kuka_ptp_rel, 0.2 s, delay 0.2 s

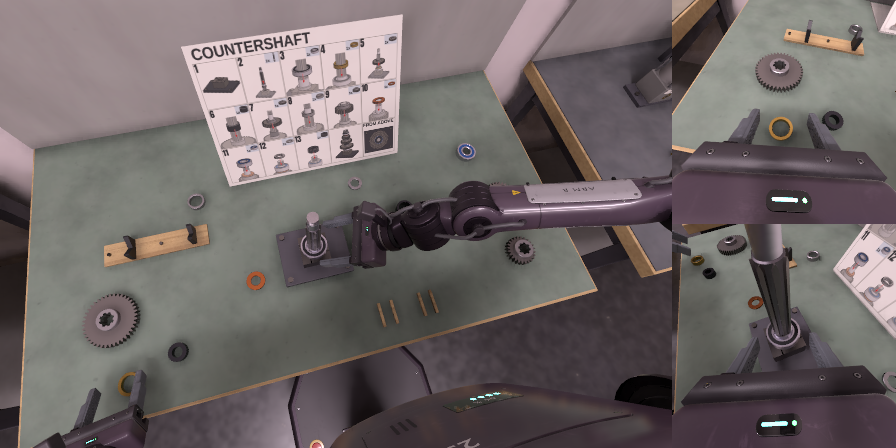R joints 64 47 -101 114 -17 -12 -117, 411 36 930, 24 73 -64, 95 -31 -1, 72. L joints 77 130 -146 125 21 -2 -119, 252 462 905, 76 9 -64, 12 -99 0, 68. Torso joints 806. Base. Camera 222 103 1577, 33 -13 -94, -26 -96 5

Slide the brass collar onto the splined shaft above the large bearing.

R: PTP_REL {A1 0.93, A2 4.90, A3 -1.47, A4 0.51, A5 0.94, A6 3.53, A7 -1.93}
R: GRIP(68.8)
L: PTP_REL {A1 -1.23, A2 -4.01, A3 -1.94, A4 -1.96, A5 4.55, A6 -0.30, A7 1.47}
L: GRIP(61.4)
SET_torso({t1 3.4})
